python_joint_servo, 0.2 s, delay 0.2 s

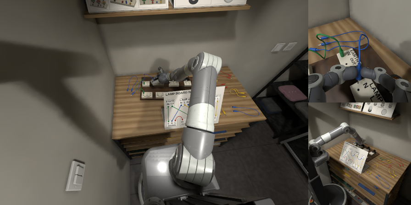R joints 25 65 15 81 62 47 -56, 809 24 88, 52 65 -56, 78 -63 0, 4, tips 0 -16 158, 30 126 155, 0 12 160, -30 126 156. Torso joints 837. Base. Head -9 55. Camera 11 145 875, 56 -9 -82, -16 -99 0
arm.servo_j([0.429, 1.133, 0.265, 1.410, 1.077, 0.821, -0.969])
arm.gripper.move(0.004)
arm.move_thumb(0.000, -0.016, 0.158)
arm.move_index(0.030, 0.126, 0.155)
arm.move_middle(0.000, 0.012, 0.160)
arm.move_ring(-0.030, 0.126, 0.156)
torso.move(0.837)
base.move(0.000, 0.000, 0.000)
head.move(-0.163, 0.961)

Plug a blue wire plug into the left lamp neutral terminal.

arm.servo_j([0.433, 1.150, 0.269, 1.404, 1.088, 0.810, -0.984])
arm.gripper.move(0.000)
arm.move_thumb(0.000, -0.012, 0.155)
arm.move_middle(0.000, 0.005, 0.157)
arm.move_ring(-0.030, 0.127, 0.155)
